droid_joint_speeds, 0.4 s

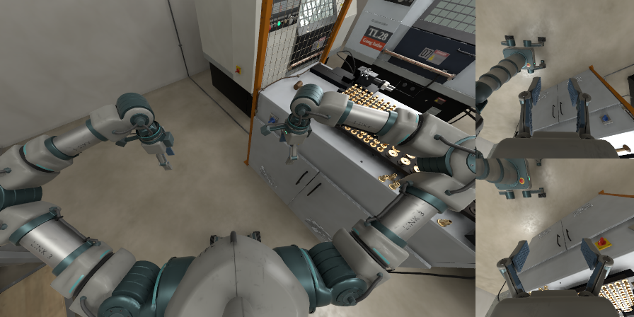R joints 145 46 -120 113 -55 88 -34, 397 -211 166, -1 -1 -100, 100 0 -1, 91. L joints 131 50 -102 112 -61 97 -28, 398 212 168, 0 0 -100, 100 0 0, 50. Torso joints 359. Base. Camera 79 -3 648, 53 -5 -85, -9 -100 0

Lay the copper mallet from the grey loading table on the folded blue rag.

[0.01, 0.01, 0.00, 0.02, 0.00, 0.00, 0.01, 0.06, 0.01, 0.01, 0.00, 0.02, 0.01, 0.00, 0.02, 0.48, 0.000, 0.268, -0.002, -0.378]
